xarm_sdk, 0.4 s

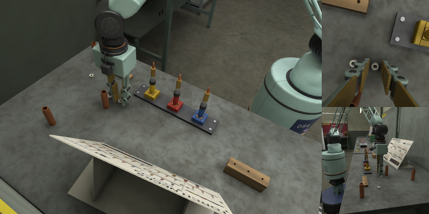R -74 -794 25, 0 1 -100, 65 76 1, 30. Base. Camera 545 -819 699, -62 20 -76, 23 97 6
arm.set_servo_cartesian([-73.8, -793.7, 25.4, 179.6, 0.0, 139.3])
arm.set_gripper_position(146)
base.move(0.0, 0.0, 0.0)

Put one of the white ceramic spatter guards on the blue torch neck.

arm.set_servo_cartesian([-73.8, -793.7, 26.4, 179.8, 0.1, 139.3])
arm.set_gripper_position(3)
base.move(0.1, 0.1, 0.0)
